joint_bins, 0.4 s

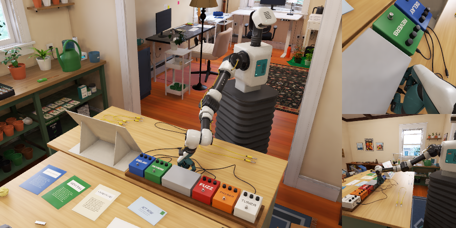R joints 31 47 45 30 -93 118, 369 -665 36, 37 25 -89, -77 -45 -45, 12, tips 18 28 107, 17 66 108, 6 43 73, -10 40 65, -22 39 59. Torso joints 430. Base. Camera 1425 -1264 1051, -80 37 -48, 42 91 0

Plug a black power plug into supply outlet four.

96 138 185 136 104 139 31 128 128 128 128 128 128 128 128 129 128 128 129 128 128 128 128 128 128 128
